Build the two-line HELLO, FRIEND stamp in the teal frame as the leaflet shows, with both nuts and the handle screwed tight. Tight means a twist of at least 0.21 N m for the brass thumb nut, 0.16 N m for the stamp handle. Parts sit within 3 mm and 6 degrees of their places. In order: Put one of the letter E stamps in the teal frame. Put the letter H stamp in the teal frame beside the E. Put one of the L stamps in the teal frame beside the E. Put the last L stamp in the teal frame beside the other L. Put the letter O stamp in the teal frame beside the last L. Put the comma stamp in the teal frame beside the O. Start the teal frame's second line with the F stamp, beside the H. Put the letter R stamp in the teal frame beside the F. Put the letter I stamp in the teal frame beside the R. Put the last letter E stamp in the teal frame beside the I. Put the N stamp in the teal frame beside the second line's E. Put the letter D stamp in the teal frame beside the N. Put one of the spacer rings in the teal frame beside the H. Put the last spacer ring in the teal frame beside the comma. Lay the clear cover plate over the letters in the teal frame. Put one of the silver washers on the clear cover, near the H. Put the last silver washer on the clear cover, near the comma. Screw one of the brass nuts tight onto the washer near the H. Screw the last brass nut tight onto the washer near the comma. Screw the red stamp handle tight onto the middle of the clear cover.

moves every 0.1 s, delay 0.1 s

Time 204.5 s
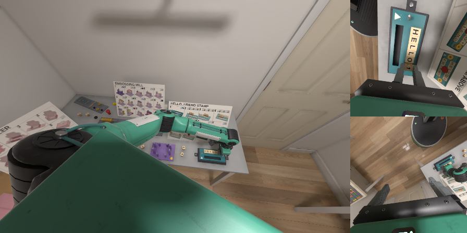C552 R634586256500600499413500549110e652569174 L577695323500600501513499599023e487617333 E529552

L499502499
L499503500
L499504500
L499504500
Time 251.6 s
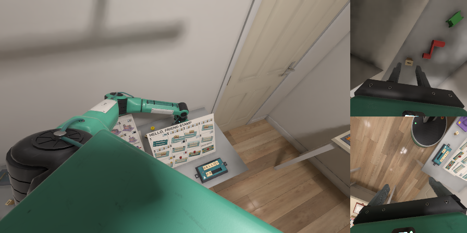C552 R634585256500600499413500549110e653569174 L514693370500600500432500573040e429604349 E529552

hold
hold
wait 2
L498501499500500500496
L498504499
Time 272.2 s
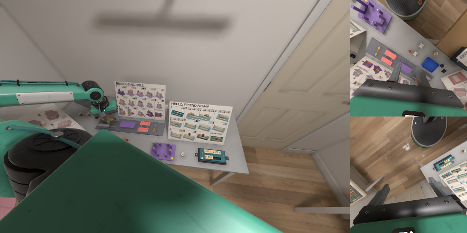C552 R634586257500600499413500549110e653570174 L411636349500600500406500467040e354540288 E529552

L452497516501485501500e498498487
L451500518501486501500
L452501517500487500500
L456500515500487500500
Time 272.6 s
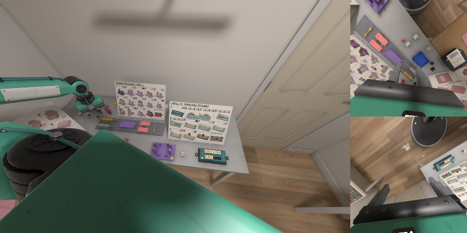C552 R634586257500600499413500549110e654570174 L391635357500600500415500447040e353537283 E529552

L463500511500488500500
L470499508500490501500
L477499505501493501500
L484500503501495500500
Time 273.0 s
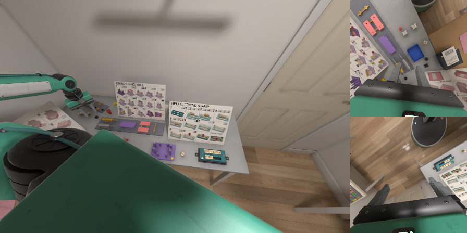C552 R634586257500600499413500549110e654570174 L374635363500600500426500433040e353537282 E529552

L491500501500497500500
hold
hold
hold
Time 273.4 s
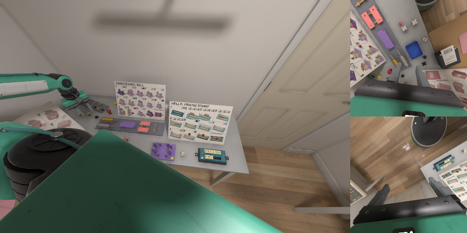C552 R634586257500600499413500549110e654570174 L370636363500600500429500430040e353537283 E529552

hold
hold
L501499498
L502499498
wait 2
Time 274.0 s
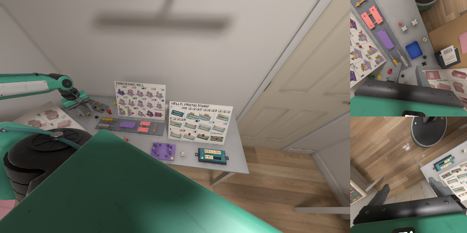C552 R634586257500600499413500549110e654570174 L371636363500600500429500430040e353537283 E529552

hold
B501502500
B505508502
B510517503
B516526505
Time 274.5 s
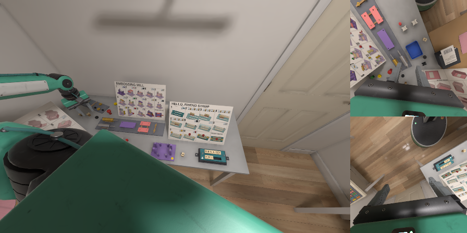C551 R634586257500600500413500549110e653570175 L371635364500600500429500430040e352537284 E529552

B521534506
B525541508
B529547509
B532552511
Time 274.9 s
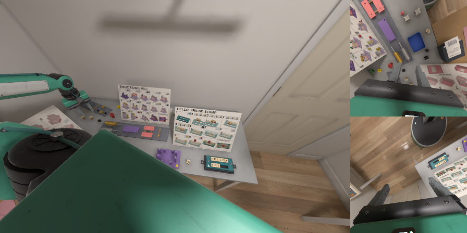C552 R634586257500600499413500549110e653570175 L371635364500600500429500430040e353537283 E529552

B534556511
B535559511
B536560511
B536559512
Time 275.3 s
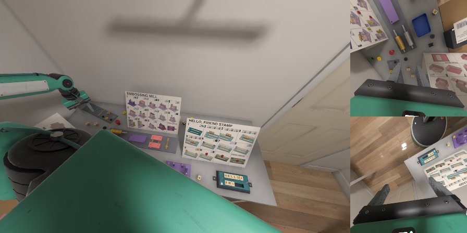C552 R634586257500600499413500549110e652570178 L371635363500600500429500430040e351537285 E529552

B535557512
B533554511
B530549509
B526543508
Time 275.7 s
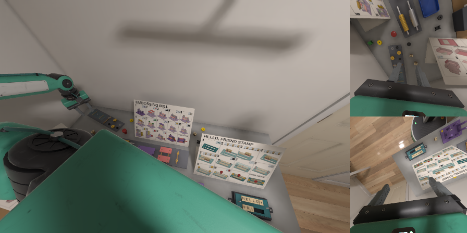C552 R634586257500600499413501549110e654570173 L371636363500600500429500430040e353537282 E529552

B522536507
B518528506
B512520504
B506511502
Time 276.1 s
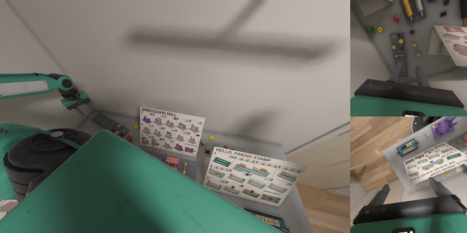C552 R634586256500600499413501549110e654569172 L371636363500600500429500430040e354537281 E529552

hold
hold
hold
hold
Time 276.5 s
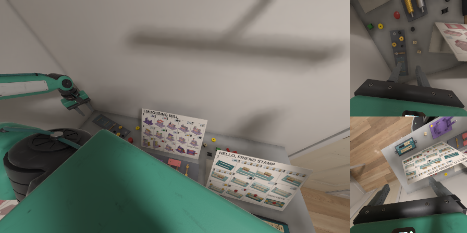C552 R634586256500600499413500549110e654569173 L371635363500600500429500430040e353537282 E529552

hold
hold
hold
hold
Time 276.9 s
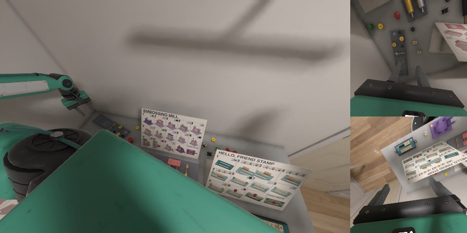C552 R634586257500600499413500549110e654570174 L371636363500600500429500430040e353537282 E529552

hold
hold
L500502500501497501500
L499505500501494501500
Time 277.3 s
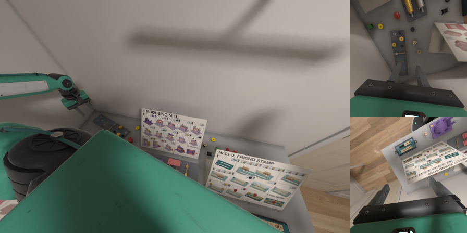C552 R634586257500600499413500549110e654570174 L371635363500600500429500430040e353537283 E529552

L498508500502491502500
L498509500503488503500
L499510500503486504500
L498512500503485505500
